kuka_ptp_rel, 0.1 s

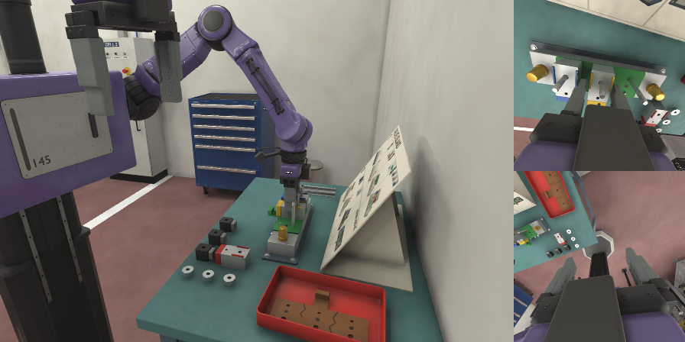R joints 145 23 60 83 99 117 -171, 478 -105 424, 0 0 -100, 0 -100 0, 94. L joints 139 28 1 102 -22 -45 31, 491 359 83, 0 0 -100, 17 -98 0, 47. Torso joints 798. Base. Camera 773 -366 468, -44 82 -35, 88 47 -2

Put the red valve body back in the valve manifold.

L: PTP_REL {A1 1.73, A2 -0.08, A3 -0.20, A4 0.37, A5 0.84, A6 -1.52, A7 0.18}
